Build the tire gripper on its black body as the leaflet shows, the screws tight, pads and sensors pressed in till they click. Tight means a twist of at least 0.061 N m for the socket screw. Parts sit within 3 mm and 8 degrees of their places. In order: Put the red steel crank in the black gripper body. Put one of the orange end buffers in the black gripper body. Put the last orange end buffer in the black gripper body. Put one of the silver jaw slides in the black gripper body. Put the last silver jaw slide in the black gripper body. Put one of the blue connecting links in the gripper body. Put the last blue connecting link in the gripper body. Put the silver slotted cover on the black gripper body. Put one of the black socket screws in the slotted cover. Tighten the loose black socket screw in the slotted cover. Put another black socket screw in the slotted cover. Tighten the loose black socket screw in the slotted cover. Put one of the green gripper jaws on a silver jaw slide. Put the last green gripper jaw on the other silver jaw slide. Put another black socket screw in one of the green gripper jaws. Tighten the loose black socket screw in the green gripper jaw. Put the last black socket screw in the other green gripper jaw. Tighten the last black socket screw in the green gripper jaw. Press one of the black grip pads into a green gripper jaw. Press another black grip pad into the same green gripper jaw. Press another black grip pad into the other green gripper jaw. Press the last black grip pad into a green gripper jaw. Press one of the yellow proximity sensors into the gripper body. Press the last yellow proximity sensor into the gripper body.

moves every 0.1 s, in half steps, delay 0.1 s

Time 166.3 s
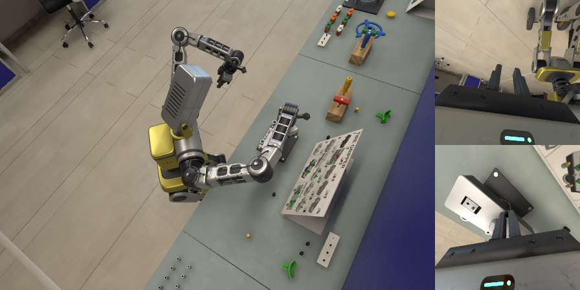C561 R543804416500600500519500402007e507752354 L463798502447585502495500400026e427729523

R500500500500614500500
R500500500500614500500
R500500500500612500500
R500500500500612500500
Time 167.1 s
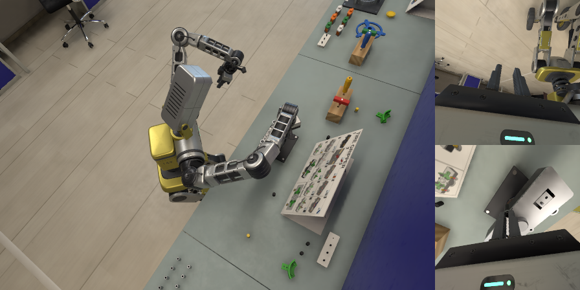C561 R543804416500600500400500492007e504744356 L463798502448585502495500400026e426729523

R500502500500568500500
hold
hold
hold
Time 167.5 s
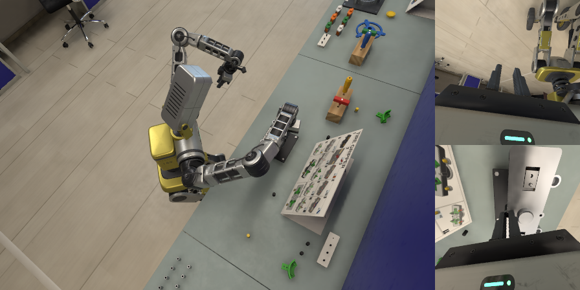C561 R543804416500600500405500532007e503743356 L463798502448585502495500400026e426729523

R500502500500500500514
R500502500500500500509
hold
R500500500
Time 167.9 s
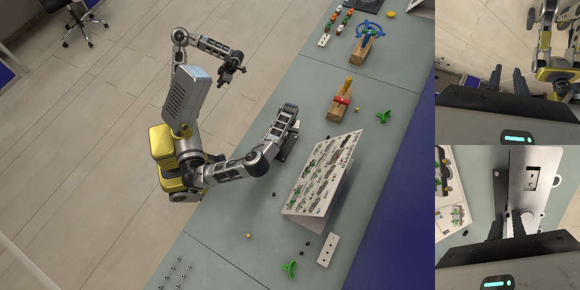C561 R543804416500600500405500532016e503743356 L463798502447585502495500400026e426729523

R500490500
R500474500
R500470500500474500500
R500482500500430500500
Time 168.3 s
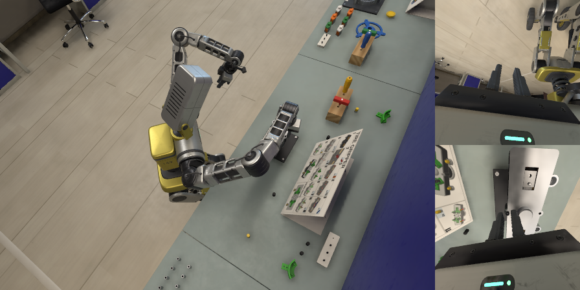C561 R543800416500600500403500525016e503742356 L463798502448585502495500400026e426729523

R501498499500398500500
R500502500500388500500
R499500501500386500500
R500500500499386499500
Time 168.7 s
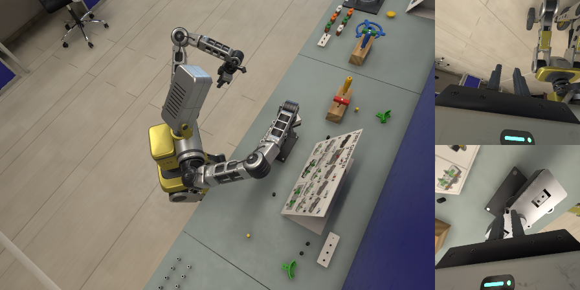C561 R543800416500600500414500449016e505746355 L463798502447585502495500400026e426729523

R501500499499388499500
R500500500499388501500e504508502
R500500500499386501500
R501500501500386500500
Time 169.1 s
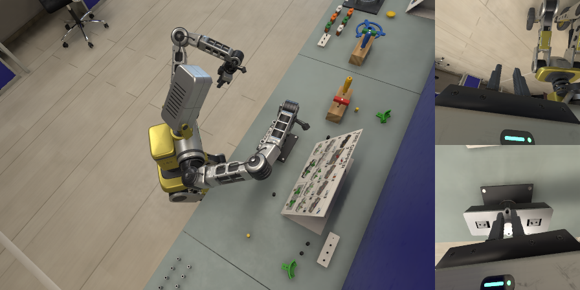C561 R543800416500600500480500402016e506748355 L463798502448585502495500400026e426729523

R500500500500386500500
R500500500500386500500
R500500500500386500500
R500502500500388500500
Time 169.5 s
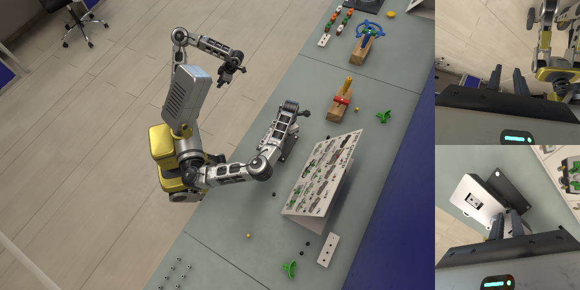C561 R543800416500600500560500420016e507752354 L463798502447585502495500400026e427729523

R500502500500388500500
R500500500500386500500
R500500500500386500500
R500500500500386500500e501506499
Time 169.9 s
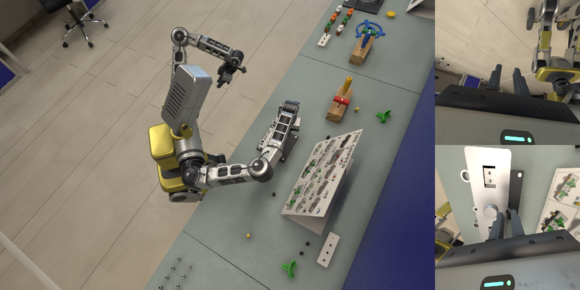C561 R543800416500600500600500490016e508755354 L463798502447585502495500400026e427729523

R500500500500386500500
R500500500500388500500
R500500500500388500500
R500500500499386499500
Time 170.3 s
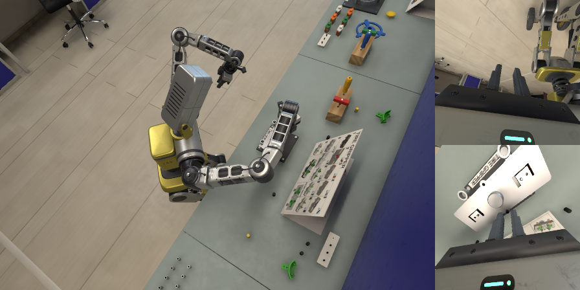C561 R543800416500600500574500567016e508756354 L463798502447585502495500400026e427729523

R500500500499386499500
R500500500499386501500
R500500500499386501500
R500500500500386500500e501502501
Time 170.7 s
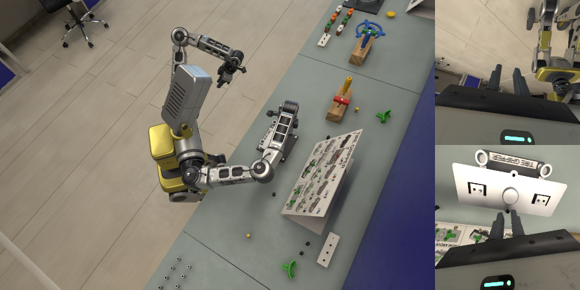C561 R543800416500600500499500600016e509759354 L463798502447585502495500400026e426729523

R500500500500388500500
R500500500500388500500
R500500500500412500500
R500500500500456500500
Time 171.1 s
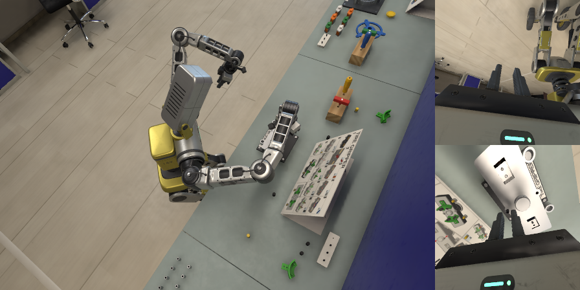C561 R543800416500600500430500571016e509760354 L463798502447585502495500400026e426729523

R500508500499488499500
R500522500
R500526500
R500516500
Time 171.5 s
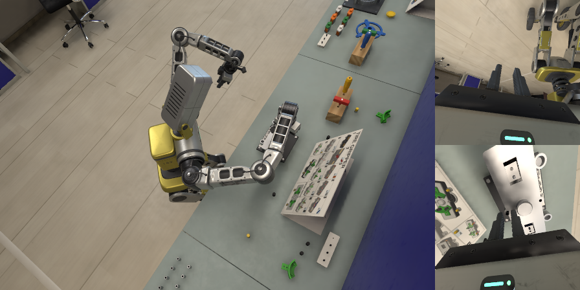C561 R543803416501600500426501567016e510761354 L463798502447585502495500400026e426729523

R500508500
hold
hold
R500498500500500500484
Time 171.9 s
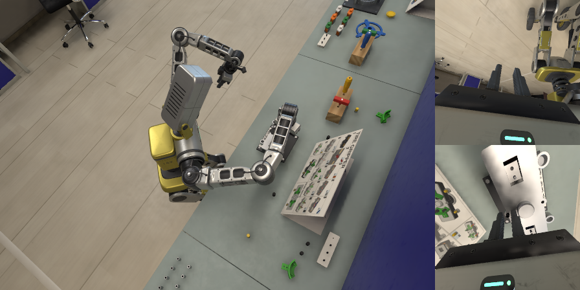C561 R543804416501600500426501567016e510762353 L463798502447585502495500400026e426729523

hold
hold
R500500500
hold
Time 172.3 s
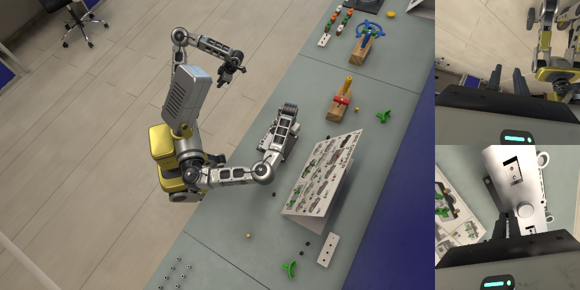C561 R543804416501600500426501567007e510762353 L463798502447585502495500400026e426729523

hold
R500500500501546501500
R500500500501592501500
R500500500500612500500
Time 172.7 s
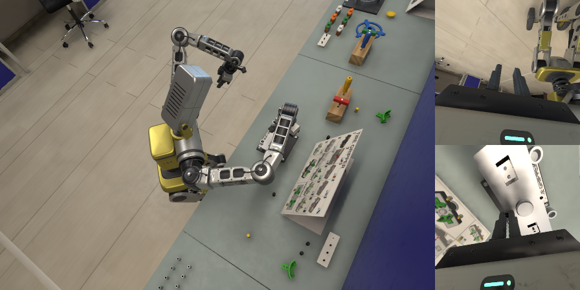C561 R543804416500600500452500588007e510761353 L463798502447585502495500400026e426729523

R500500500500612500500e497488500
R500500500500612500500
R500500500501614499500
R500500500501614499500
